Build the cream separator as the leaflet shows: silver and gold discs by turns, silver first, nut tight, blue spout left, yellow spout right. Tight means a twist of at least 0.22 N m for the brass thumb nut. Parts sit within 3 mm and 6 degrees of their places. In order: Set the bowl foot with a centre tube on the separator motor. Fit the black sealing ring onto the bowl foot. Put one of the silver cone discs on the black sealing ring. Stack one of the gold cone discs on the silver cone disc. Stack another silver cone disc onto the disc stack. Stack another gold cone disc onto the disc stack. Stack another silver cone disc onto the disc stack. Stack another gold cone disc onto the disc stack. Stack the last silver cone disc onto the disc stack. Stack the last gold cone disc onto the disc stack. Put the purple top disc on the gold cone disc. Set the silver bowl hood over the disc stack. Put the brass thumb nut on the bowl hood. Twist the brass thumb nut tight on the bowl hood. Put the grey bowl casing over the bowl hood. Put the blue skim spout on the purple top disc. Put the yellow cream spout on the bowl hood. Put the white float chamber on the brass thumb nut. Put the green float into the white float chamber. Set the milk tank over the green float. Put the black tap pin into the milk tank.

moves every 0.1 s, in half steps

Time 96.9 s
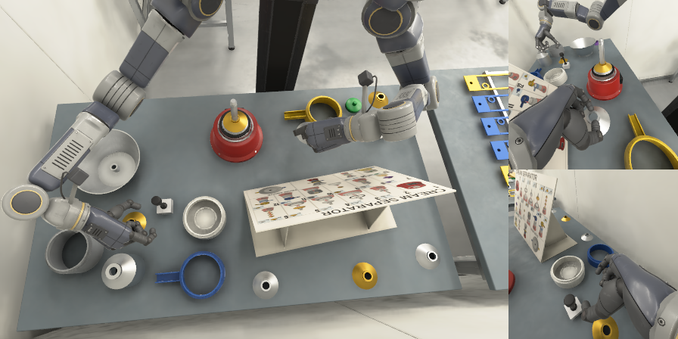C570 R436668278540585535562503422036t515511615i515581611m506543574r490540566l479539559e423640348 L541662339487589544596500529012t517472607i518437609m507454563r490458556l478459551e623661365

R419554511493522504500t500505501i501493497m500500498r500501498l500501498 L433416515501490499500e490462393
R424560511491520505500t500500499i500499498m500500501r499500500l500501500 L424422517501490501500e478454385
R437566511491520505500i500501500m500500501l500500501 L420428518501492501500e464448385
R458560508496516504500t500502496i500500501m500500499r500500499l501500500 L415434519501492501500e447442387
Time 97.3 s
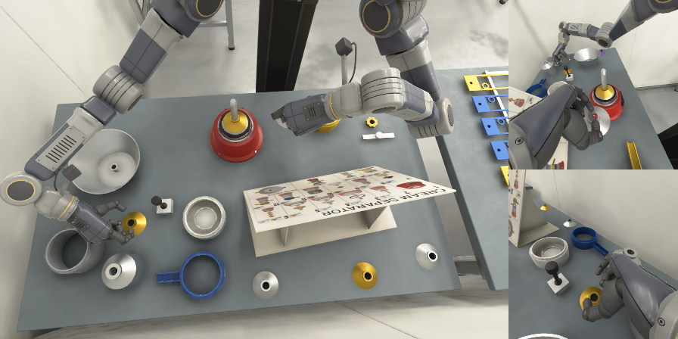C570 R421682279542587524549500413033t516513613i515579611m506543574r490540566l479539559e421643355 L524645342485589543594499535012t517472607i518437609m507454563r490458556l478459551e618650340

R480546505497512503500t500501496i500501500m500501500r500500501l500500501 L410440519501490501500e432438394
R494524503497506503500t500501500i501498498r501500500l500500499 L407446522500490503500e418436405
Rt500499498i500501498m500500501r500500501l500500501 L405454523500490503500e410438420
Rt500500499i500499500 L405468523500490503500
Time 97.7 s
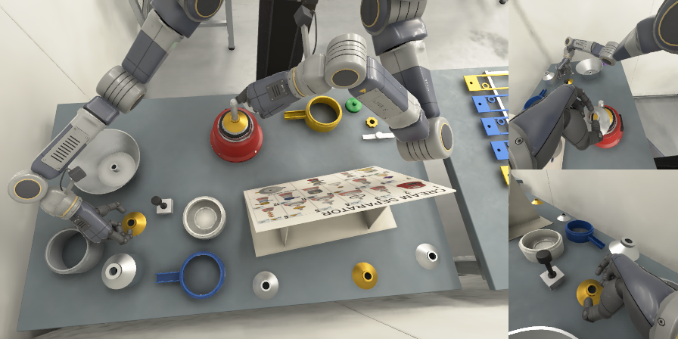C570 R419687279542588521546500411032t515514611i516578609m506544574r490540566l479539559e421646357 L503634346482589542591499542012t517472607i518437609m507454563r490458556l478459551e601635318

Rt500504498i500497500m500500498r500500498l500500499 L413484519501492501500
R503498503t500500498i500501500m499500500r500501500l501500500 L440506514501494501500
Rm500500501r500500501 L470524508499494501500
Rm500500501r500500501l500500501 L490520504
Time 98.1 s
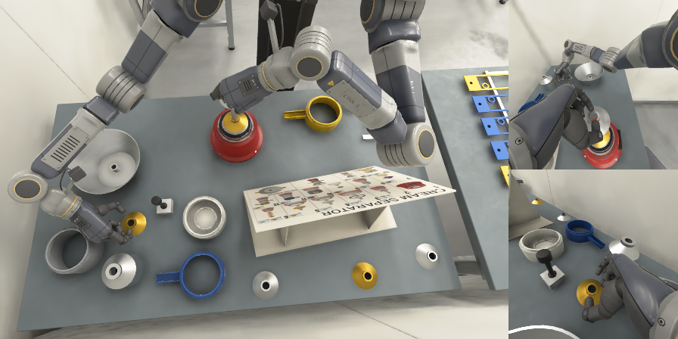C570 R419687279542588521546500411031t515515609i516579609m506544574r490540566l479539560e421646357 L490636348480589541589499545012t517472607i518437609m507454563r490458556l478459551e587631313

hold
hold
hold
hold
hold
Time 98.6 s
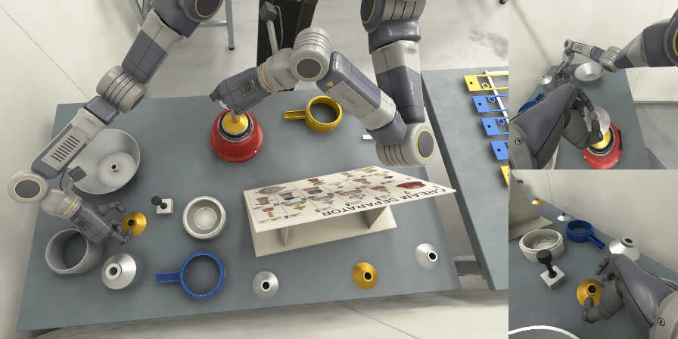C570 R419687279542588521546500411032t515514609i516579609m506544574r490540566l478539560e421646357 L490637348479589541589500546012t517472607i518437609m507454563r490458556l478459551e587632313

L504500502
R504496502
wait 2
R501498501
hold
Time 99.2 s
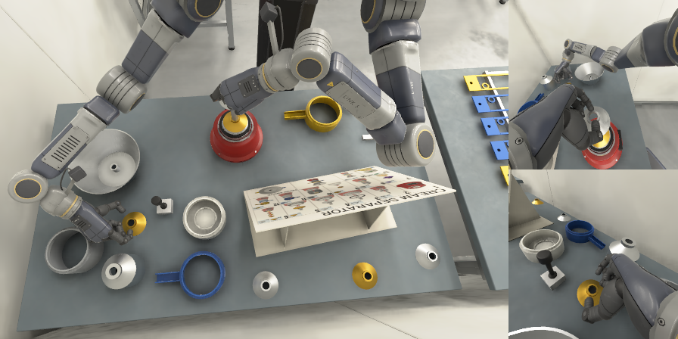C570 R419687279542588521546500411032t515514609i516579609m506544574r490540566l478539560e421646357 L491637348479589541589500546012t517472607i518437609m507454563r490458556l478459551e587632313

R503506500t501505498i501495498 L504508502
R504520499 L504526502
R504528499501500501500 L501548501
R504526499t500505499i500495500 L501568501e528544528
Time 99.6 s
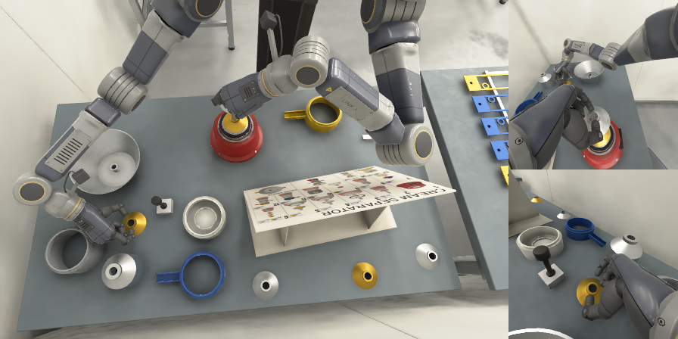C570 R419691279542588522546500411025t516519607i517574607m506544574r490540566l479539560e422646356 L491643348479589541589499546012t517472607i518437609m507454563r490458556l478459551e589637316

R503518500t500504500 L504578502e533548534
R503506503i500495500 L503580503e530550537
Ri501495500 L501570501e524542535
Rt501501500i501495500 L501552501e518530527
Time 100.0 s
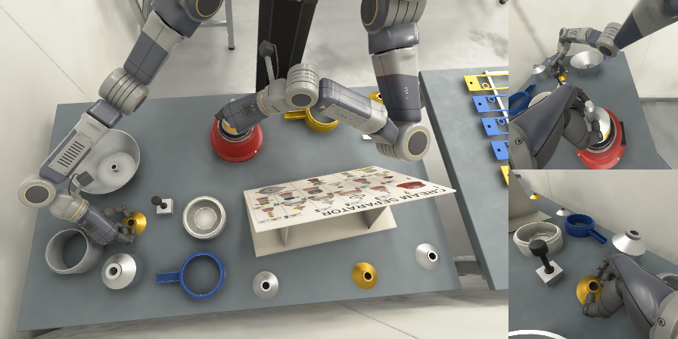C570 R420693279542588522546500411018t516523607i517569607m506544574r490540566l479539560e422646356 L491660348479589541589500546012t517472607i518437609m507454563r490458556l478459551e595647324

Rt501503500i501495501 L503532503e512516516
R501498501t500504499i500495500 L503514503500500500500
Rt500504500i500495500
Rt500504500i500495500
